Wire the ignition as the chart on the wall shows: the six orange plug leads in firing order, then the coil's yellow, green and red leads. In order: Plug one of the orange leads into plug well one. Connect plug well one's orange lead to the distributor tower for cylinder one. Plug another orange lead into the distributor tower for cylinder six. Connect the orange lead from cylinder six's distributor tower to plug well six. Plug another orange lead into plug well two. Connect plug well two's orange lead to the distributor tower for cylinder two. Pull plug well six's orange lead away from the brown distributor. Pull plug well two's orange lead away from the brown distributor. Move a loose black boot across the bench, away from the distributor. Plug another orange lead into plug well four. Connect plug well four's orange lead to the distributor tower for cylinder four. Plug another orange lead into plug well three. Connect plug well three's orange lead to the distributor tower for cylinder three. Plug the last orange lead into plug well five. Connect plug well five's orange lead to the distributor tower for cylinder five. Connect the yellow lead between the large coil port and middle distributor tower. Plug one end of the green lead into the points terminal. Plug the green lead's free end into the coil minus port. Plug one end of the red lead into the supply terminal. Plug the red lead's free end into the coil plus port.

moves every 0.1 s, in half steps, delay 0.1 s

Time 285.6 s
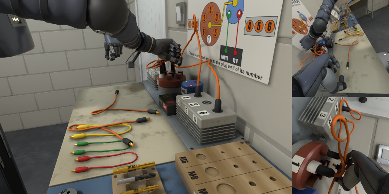C522 R530543444582546465539500592002t519534606i518558608m507545562r490543556l478542551e474496361 L449546485485598491447500585015t517474607i517432608m507457574r490460566l478461560e376485546

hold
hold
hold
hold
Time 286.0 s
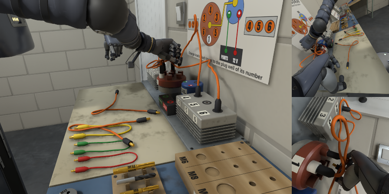C522 R530543444582546465539500592002t519534606i518558608m507545562r490543556l478542551e474496361 L449546485485598491447500585015t517474607i517432608m507457574r490460566l478461560e376485546

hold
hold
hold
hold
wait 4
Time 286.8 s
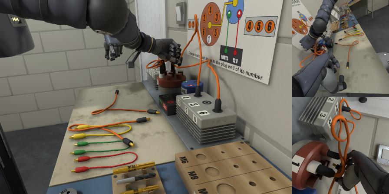C522 R530543444582546465539500592002t519534606i518558608m507545562r490543556l478542551e474496361 L449546485485598491447500585015t517474607i517432608m507457574r490460566l478461560e376485546

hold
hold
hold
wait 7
R500508500492500498500
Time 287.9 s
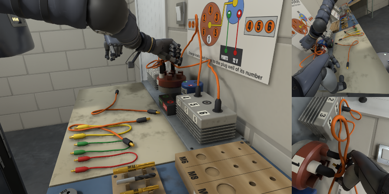C522 R530543444582546465539500592002t519534606i518558608m507545562r490543556l478542551e474496361 L449546485485598491447500585015t517474607i517432608m507457574r490460566l478461560e376485546

R504512501486500497500
R506514501484500497500
R504514501486500497500
R500512500490498498500
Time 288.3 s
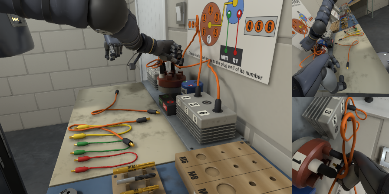C522 R531544443583540461540507592002t519534606i518558608m507545562r490543556l478542551e474496364 L449546485485598491447500585015t517474607i517432608m507457574r490460566l478461560e376485546

hold
hold
hold
hold
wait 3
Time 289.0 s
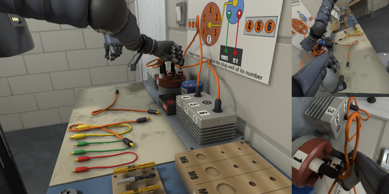C522 R532544443583539461539508592002t519534606i518558608m507545562r490543556l478542551e474496364 L449546485485598491447500585015t517474607i517432608m507457574r490460566l478461560e376485546

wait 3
R494510499
R492512498
R492514498
R494514499
R494516499
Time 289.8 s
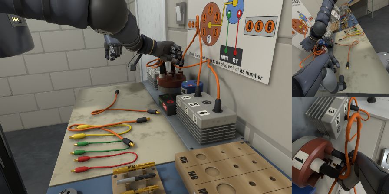C522 R531545443583540461539508592002t519534606i518558608m507545562r490543556l478542551e474496364 L449546485485598491447500585015t517474607i517432608m507457574r490460566l478461560e376485546

R494518501
hold
R492516500
R490514500
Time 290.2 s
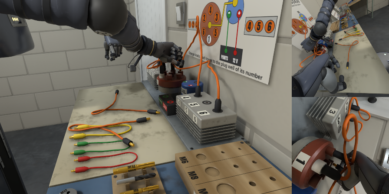C522 R531546443583540461540508592002t519534606i518558608m507545563r490543556l478542551e474497365 L449546485485598491447500585015t517474607i517432608m507457574r490460566l478461560e376485546

R487514501
R487516501
R487516503
R487516503
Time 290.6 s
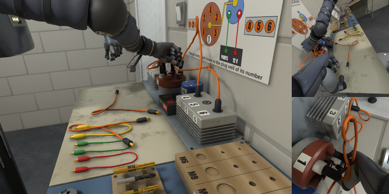C522 R531546443583540460540508591002t519534606i518558608m507545563r490543556l478542551e473497365 L449546485485598491447500585015t517474607i517432608m507457574r490460566l478461560e376485546

R487518503
R487520503
R487520501498498498500
R485520501505498495500
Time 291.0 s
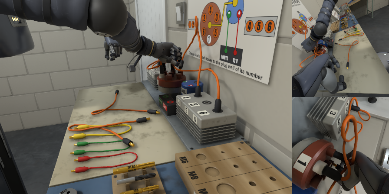C522 R531546443583540460540508591002t519534606i518558608m507545563r490543556l478542551e473498365 L449546485485598491447500585015t517474607i517432608m507457574r490460566l478461560e376485546

R485520501512498492500
hold
R487522501501496496500
hold
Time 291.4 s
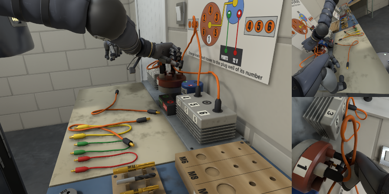C522 R530546443584540463541500591003t518534606i518558608m507546563r490543556l478542551e473499363 L449546485485598491447500585015t517474607i517432608m507457574r490460566l478461560e376485546

hold
hold
hold
hold
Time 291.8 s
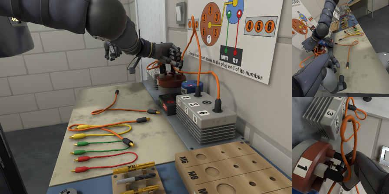C522 R530546443584540463541499591003t518534606i518558609m507546563r490543556l478542551e473499363 L449546485485598491447500585015t517474607i517432608m507457574r490460566l478461560e376485546

hold
hold
hold
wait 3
R489520502
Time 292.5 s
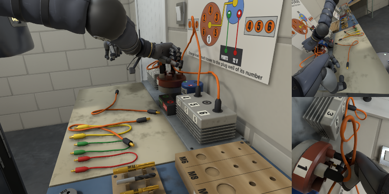C522 R530546443584540463541499591002t518534606i518558609m507546563r490543556l478542551e473499363 L449546485485598491447500585015t517474607i517432608m507457574r490460566l478461560e376485546

hold
hold
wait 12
R492506500
R492496500e503490497
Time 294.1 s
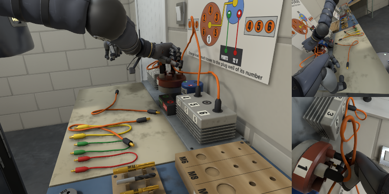C522 R530546443584540463541500591002t518534606i518558609m507546563r490543556l478542551e473499363 L449546485485598491447500585015t517474607i517432608m507457574r490460566l478461560e376485546

R494494501490498488500
R491500502484500480500
R491502504482500478500
R491504504482500478500
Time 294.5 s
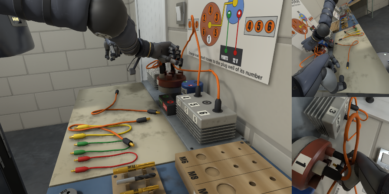C522 R530544443587531460541502591002t518534606i518558608m507545563r490543556l478542551e473498365 L449546485485598491447500585015t517474607i517432608m507457574r490460566l478461560e376485546

R491508504487498485500
R491510502
hold
hold
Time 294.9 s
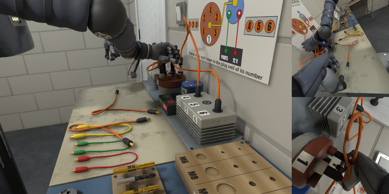C522 R530543443589522459541505591002t518534606i518558608m507545563r490543556l478542551e473498367 L449546485485598491447500585015t517474607i517432608m507457574r490460566l478461560e376485546

hold
hold
R494508501
R496504501498498500500
R498506500502500509500
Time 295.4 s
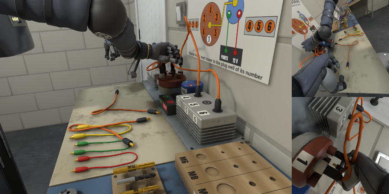C522 R530542443588522459541505591002t518534606i518558608m507545563r490543556l478542551e473498367 L449546485485598491447500585015t517474607i517432608m507457574r490460566l478461560e376485546

R498510498508500518500
R500512498511498523500
R503512497511498525500
R503510497511500525500e505488485
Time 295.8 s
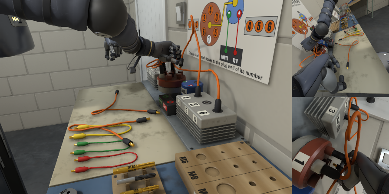C522 R531544443584539462540504592002t519534606i518558608m507545562r490543556l478542551e474498364 L449546485485598491447500585015t517474607i517432608m507457574r490460566l478461560e376485546

R503508497511500525500
R502506498507500516500
hold
R500502498
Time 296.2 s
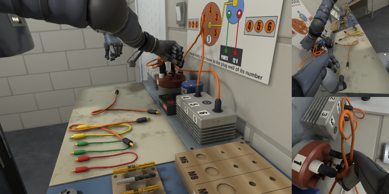C522 R531546443578551464540504592002t519534606i518558608m507545562r490543556l478542551e474496362 L449546485485598491447500585015t517474607i517432608m507457574r490460566l478461560e376485546

hold
hold
hold
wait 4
R506502499
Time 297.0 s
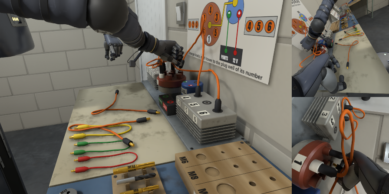C522 R531546443578551464540504592002t519534606i518558608m507545562r490543556l478542551e474496361 L449546485485598491447500585015t517474607i517432608m507457574r490460566l478461560e376485546

R511504498
R507506497
R502508498
R500510498
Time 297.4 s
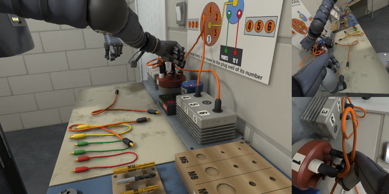C522 R532547443578551464540504592002t519534606i518558608m507545562r490543556l478542551e474496361 L449546485485598491447500585015t517474607i517432608m507457574r490460566l478461560e376485546

R500512500
hold
R500510500
hold
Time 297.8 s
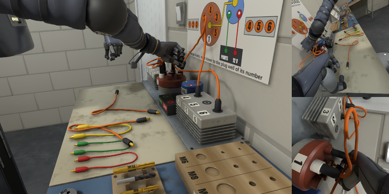C522 R532547442578551464540504592002t519534606i518558608m507545562r490543556l478542551e474497362 L449546485485598491447500585015t517474607i517432608m507457574r490460566l478461560e376485546

hold
R498512502
R496512501
R493514503
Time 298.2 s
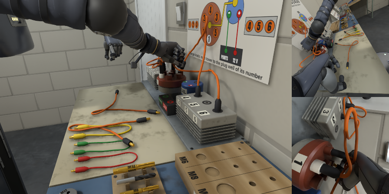C522 R532547442578551464540504592002t518534606i518558608m507545562r490543556l478542551e474497362 L449546485485598491447500585015t517474607i517432608m507457574r490460566l478461560e376485546

R491516504
R489514504
R487514505
R487514505
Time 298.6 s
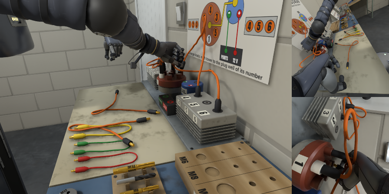C522 R532547443578551464540503591002t518534606i518558608m507545562r490543556l478542551e474497362 L449546485485598491447500585015t517474607i517432608m507457574r490460566l478461560e376485546

R484514507
R484514507
R482514506
hold
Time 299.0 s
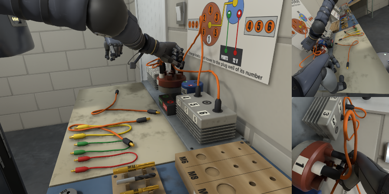C522 R531547443578551463541503591002t517534606i518558609m507545562r490543556l478542551e474497362 L449546485485598491447500585015t517474607i517432608m507457574r490460566l478461560e376485546

hold
hold
hold
Rt504524485i506476483
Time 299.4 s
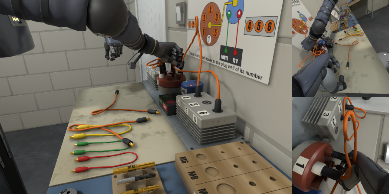C522 R531547443578551463541503591002t517535606i518558609m507545562r490543556l478542551e474498362 L449546485485598491447500585015t517474607i517432608m507457574r490460566l478461560e376485546

R486512507499496504500
R487512505504496511500
R489510506508498518500
R489510504510498521500
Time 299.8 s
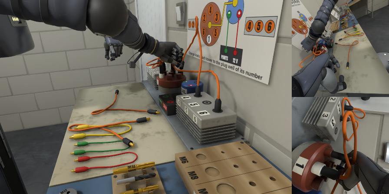C522 R531548443576556465540502592002t517535607i518558610m507545562r490543556l478542551e474497361 L449546485485598491447500585015t517474607i517432608m507457574r490460566l478461560e376485546

R489510504510498522500
R491510504511498523500t504524483i506475481
R491508502510500521500
R491508502505500513500
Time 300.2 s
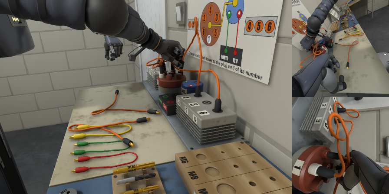C522 R530548443566569471540500592002t515535607i518559610m507545562r490543556l478542551e474497358 L449546485485598491447500585015t517474607i517432608m507457574r490460566l478461560e376485546

hold
hold
R487508505
R485508505
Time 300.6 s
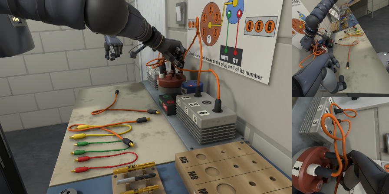C522 R530548443564572472540500591002t515535607i518559610m507545562r490543556l478542551e474496358 L449546485485598491447500585015t517474607i517432608m507457574r490460566l478461560e376485546

R483512504
R481514502
R482516498
R486514497500498502500
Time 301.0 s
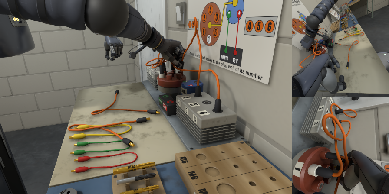C522 R530549444564571472540500591002t515536607i518559610m507545562r490543556l478542551e474497357 L449546485485598491447500585015t517474607i517432608m507457574r490460566l478461560e376485546

R488516497
R492518498
R490520500
R489522502
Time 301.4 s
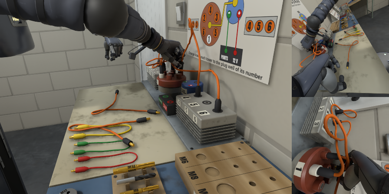C522 R530549444565571473540499592002t515536607i518559610m507545562r490543556l478542551e474497357 L449546485485598491447500585015t517474607i517432608m507457574r490460566l478461560e376485546

R487526501
R484526499
R487528495
R487528493e499504496
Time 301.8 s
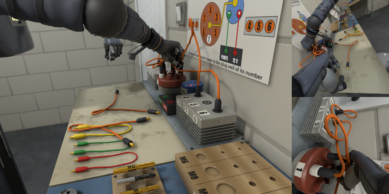C522 R530549444565571473540499592002t514536607i518560610m507545562r490543556l478542551e474498357 L449546485485598491447500585015t517474607i517432608m507457574r490460566l478461560e376485546

R489528494e500502500
R491526496
R490526498
hold
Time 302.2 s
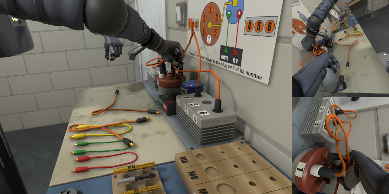C522 R529549444565571473540498592001t514536606i518560610m507545562r490543556l478542551e474497357 L449546485485598491447500585015t517474607i517432608m507457574r490460566l478461560e376485546

hold
hold
R490520498
R490512500
R489506502
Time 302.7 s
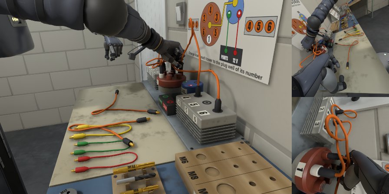C522 R529549444564572473540499592001t514536606i518560610m507545562r490543556l478542551e474497357 L449546485485598491447500585015t517474607i517432608m507457574r490460566l478461560e376485546

R489500504
R489498504
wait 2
Rt506521485i506476482m500500501r500500501
Rt504511493i503486490m500499505r500499502l501498502
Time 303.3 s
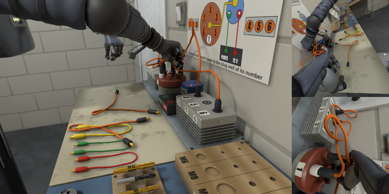C522 R529549444564572472540500592001t514536607i518560611m507545562r490543556l478542551e474496357 L450546485485598491447500585015t517474607i517432608m507457574r490460566l478461560e376485546

Rt504499500i501499496m500497508r500498505l501498506
Rt503494500i500504497m500499507r500498509l501498507
Rt502493500i500505498m499500508r500499508
Rt501494500i500504499m499501507r500500506l500499503
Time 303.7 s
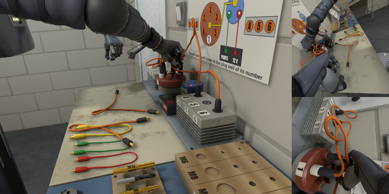C522 R529549444564572472540500592003t517534607i518561608m507543570r490541561l479540556e474496357 L449546485485598491447500585015t517474607i517432608m507457574r490460566l478461560e376485546

Ri500501500m499501506r500500504
Rt500498500r500500503
R497498503
R498492502m500500501
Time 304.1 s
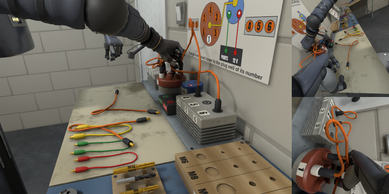C522 R528549444563572472540500592012t518528607i518565608m506544577r490540567l478539559e474496357 L449546485485598491447500585015t517474607i517432608m507457574r490460566l478461560e376485546

R498486502
R498484502t500501500m501500500
R498486502r500500499
Rt500502499m500500499r500500498
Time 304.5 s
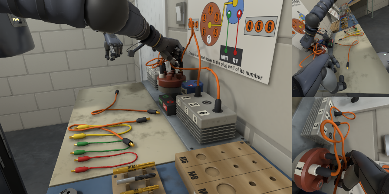C522 R528547444564572472540500592011t518528607i518565608m506544578r490540568l478539559e475495357 L449546485485598491447500585015t517474607i517432608m507457574r490460566l478461560e376485546

Rm500500497
Rm500499498
Rt500501500m500500497
Rt500504500i500495500m500500499
hold
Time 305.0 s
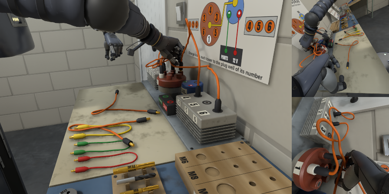C522 R528546444564572472540500592009t517530606i518564608m506543574r490540566l478539559e475495357 L449546485485598491447500585015t517474607i517432608m507457574r490460566l478461560e376485546

Rt500504500i500495500
Ri500495500
Ri500500499
Rt500498500i500499499
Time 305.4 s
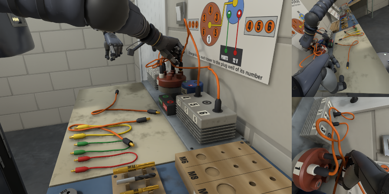C522 R528546444564572472539500592002t517534606i518559608m506543574r490540566l478539559e475495357 L449546485485598491447500585015t517474607i517432608m507457574r490460566l478461560e376485546

Rt501502499i501495498m500500499r500500499l500500499
Ri501494498m500500498r500500498
Rt501503498m500500497r500500497l501501498
Rt501503498
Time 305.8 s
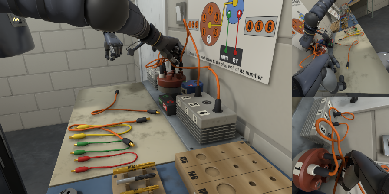C522 R528546444564572472540500592002t517534606i518559608m507543574r490540566l478539559e475495357 L449546485485598491447500585015t517474607i517432608m507457574r490460566l478461560e376485546

Rm500501498
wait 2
Rt501502499i501496499
Rt501500500i500500499m500500501r500500501l500500501
Rt500496502i499504500m500500502r500500502l500500502
Rt500495501i499506500r500500502
Rt500495500i499506500m500500502
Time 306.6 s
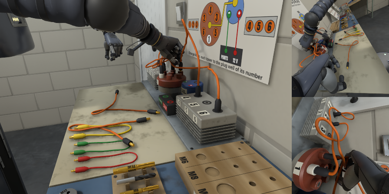C522 R528546444563572472540500592006t518531607i518561608m507543573r490540565l479540559e475495357 L449546485485598491447500585015t517474607i517432608m507457574r490460566l478461560e376485546

Rm499501502l500499501
Ri500501500m499501502
hold
R502498500
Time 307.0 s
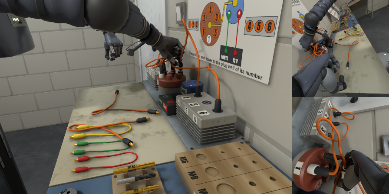C522 R528546444564572472540500592012t518528606i518566608m506544575r490540566l479539560e475495357 L449546485485598491447500585015t517474607i517432608m507457574r490460566l478461560e376485546

R510498500
R513498499
hold
R502500498t500501500m500500499
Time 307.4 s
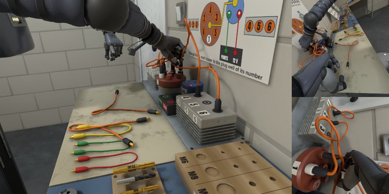C522 R530546444564572472540500592012t518528606i518566608m506544575r490540566l479539560e475495357 L449546485485598491447500585015t517474607i517432608m507457574r490460566l478461560e376485546

Rr500500501
hold
Rt500505500i501495500
hold
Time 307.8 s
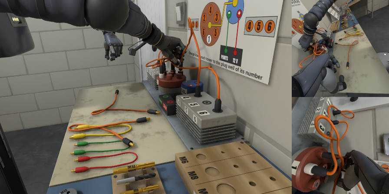C522 R530546444564572472540500592011t518529606i518565608m506544574r490540566l479539560e475495357 L449546485485598491447500585015t517474607i517432608m507457574r490460566l478461560e376485546

Ri500495500
Rt500497500i500495500
Ri500495500
Ri501495500
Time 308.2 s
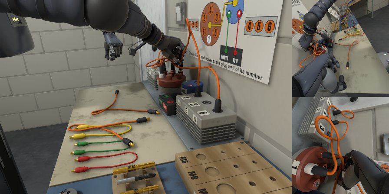C522 R530546444564572472540500592006t518531607i518559608m506543574r490540566l479539560e475495357 L449546485485598491447500585015t517474607i517432608m507457574r490460566l478461560e376485546

Rt500501499i500498499
Rt501510496i502492495m500500498r500500498l500501498
Rt502518492i503485490m501500497r500500497l501500497
Rt503524487i505479485m501500497r500500497l501501497
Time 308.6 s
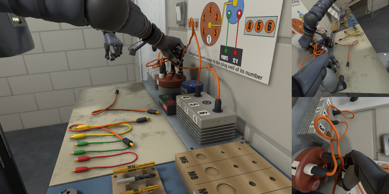C522 R530546444564572472540500592004t518531606i519557608m506544573r490540565l478539559e475495357 L449546485485598491447500585015t517474607i517432608m507457574r490460566l478461560e376485546

Rt503524486i505478484m500500497r500500497l501501497
Rt503524485i505477483m500500497r500500497
Rm500500497r500500497l500500498
Rm500500497r500500497l500500498
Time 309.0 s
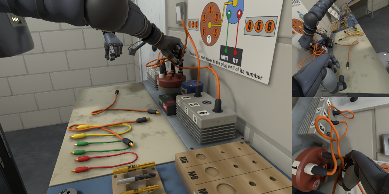C522 R530546444564572472540500592003t517533607i518558609m506544569r490540561l479540555e475495357 L449546485485598491447500585015t517474607i517432608m507457574r490460566l478461560e376485546

hold
Rm500500497r500501497l500501498
hold
R505504497
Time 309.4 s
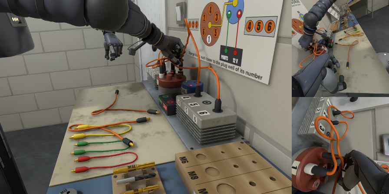C522 R530546444564572472540500592003t517533607i518558609m506544566r490540559l479540553e475495357 L449546485485598491447500585015t517474607i517432608m507457574r490460566l478461560e376485546

R503506497m500501498r500501499l500501499
R501508494
R499510496
R498512498r499501499l500500499
